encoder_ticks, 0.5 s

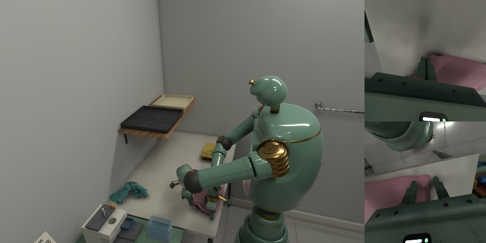R joints 57 -13 -103 72 83 -93 121, 292 126 14, 0 -2 -100, 0 100 -2, 42. L joints 78 20 -113 83 107 -75 -94, 418 105 42, -16 0 -99, 0 -100 0, 2. Torso joints 392. Base. Camera 146 1019 1010, 29 -85 -43, -95 -30 -3
2701,1906,872,2868,2997,994,3421,42,2939,2280,763,2988,3265,1191,974,2,392,0,0,2048

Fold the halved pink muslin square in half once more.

2699,1906,872,2860,3001,994,3419,36,2938,2281,762,2988,3265,1191,974,2,392,0,0,2048
